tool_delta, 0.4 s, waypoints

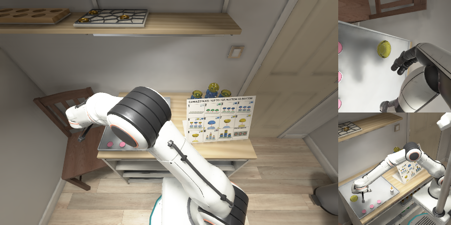R -295 679 488, 61 76 23, -60 25 76, 87, tips 21 12 177, 34 120 178, 9 121 178, -14 57 94, -30 55 84. Base. Head 0 50. Camera 828, 0 77 64, 100 0 0

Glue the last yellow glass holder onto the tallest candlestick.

R503547490505528546501t500500500i500500500m500500500r500500500l500500500 B500500500
